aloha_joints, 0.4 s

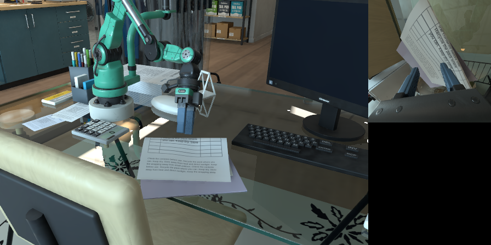R joints 8 25 137 -26 76 -12, 349 -128 81, 18 -45 -88, -7 88 -47, 42. Camera 685 -736 412, -44 80 -41, 87 49 1
[0.148, 0.444, 2.397, -0.447, 1.328, -0.202, 0.55]

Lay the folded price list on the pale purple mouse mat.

[0.217, 0.509, 2.283, -0.341, 1.410, 0.000, 0.64]
